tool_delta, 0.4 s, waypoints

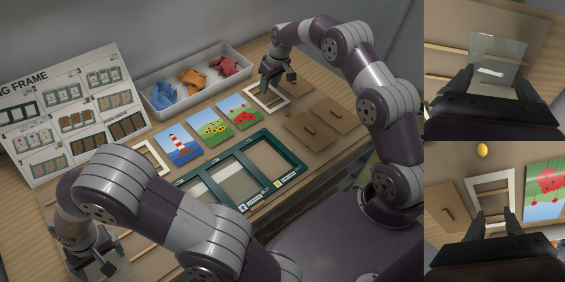R 185 782 878, -7 99 11, -81 0 -58, 42. L -287 815 279, -1 100 0, -81 0 -59, 88. Base. Camera 849, -1 78 63, 100 2 0

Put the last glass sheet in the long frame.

R500499501500500500500 L501481470501501500498 B500500500
